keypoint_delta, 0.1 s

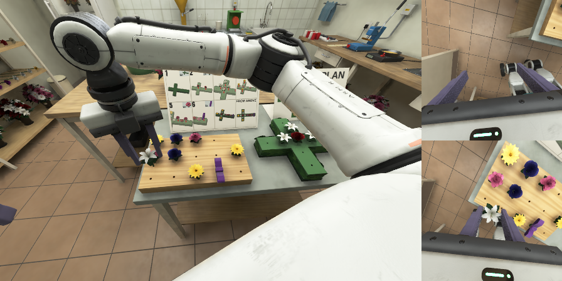R -171 307 235, -1 100 0, 89 0 46, 47. L -401 250 39, 0 100 0, 90 0 44, 128. Base. Head -26 46. Camera 425, 0 73 69, 100 0 0

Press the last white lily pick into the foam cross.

R545486509511500504494499494 L500500500500500500500500500 B500500500 E500500
